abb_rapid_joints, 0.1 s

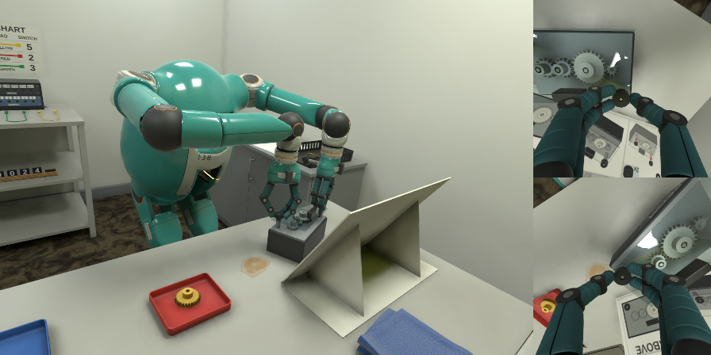R joints 97 45 -70 98 -94 90 -161, 483 -63 123, 0 -1 -100, 56 83 -1, 18, tips 0 -19 146, 12 15 146, -12 17 147. L joints 90 42 -58 88 -101 98 161, 529 88 123, -2 -1 -100, -14 99 0, 18, tips 0 18 146, 12 -17 147, -12 -17 147. Torso joints 430. Base. Camera 936 -712 519, -58 74 -35, 76 64 9
T_ROB_R: MoveAbsJ [97.4,44.6,-70.3,98.2,-94.3,90.2,-161.4], vmax, fine, tool0;
T_ROB_R: g_MoveTo 18.1;
T_ROB_R: Set_thumb [0.0,-19.0,145.9];
T_ROB_R: Set_index [11.5,15.4,146.2];
T_ROB_R: Set_middle [-11.5,17.2,147.3];
T_ROB_L: MoveAbsJ [90.0,41.6,-57.9,87.6,-100.9,97.9,160.7], vmax, fine, tool0;
T_ROB_L: g_MoveTo 18.3;
T_ROB_L: Set_thumb [0.0,18.5,146.4];
T_ROB_L: Set_index [11.5,-16.9,146.9];
T_ROB_L: Set_middle [-11.5,-17.0,147.3];
Set_torso [429.7];
Set_base [0.0,0.0,0.0];

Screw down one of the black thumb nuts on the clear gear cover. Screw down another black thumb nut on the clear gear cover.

T_ROB_R: MoveAbsJ [97.1,44.4,-70.0,98.2,-94.5,90.4,-152.2], vmax, fine, tool0;
T_ROB_R: g_MoveTo 2.2;
T_ROB_R: Set_thumb [0.0,-7.1,140.3];
T_ROB_R: Set_index [11.5,9.5,143.3];
T_ROB_R: Set_middle [-11.5,8.3,143.2];
T_ROB_L: MoveAbsJ [90.2,42.0,-58.4,88.1,-100.6,97.2,151.6], vmax, fine, tool0;
T_ROB_L: g_MoveTo 1.5;
T_ROB_L: Set_thumb [0.0,4.1,139.2];
T_ROB_L: Set_index [11.5,-7.5,142.3];
T_ROB_L: Set_middle [-11.5,-7.2,142.7];
